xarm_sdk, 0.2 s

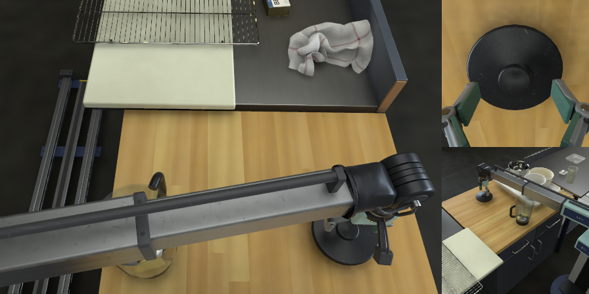R 230 -989 49, 0 1 -100, 3 100 1, 90. Base. Camera -13 -676 792, 50 -5 -86, -2 -100 5
arm.set_servo_cartesian([230.0, -989.5, 48.8, 179.7, 0.2, 178.3])
arm.set_gripper_position(796)
base.move(0.0, 0.0, 0.0)

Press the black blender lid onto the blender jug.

arm.set_servo_cartesian([231.3, -991.0, 32.7, 179.7, 0.2, 178.3])
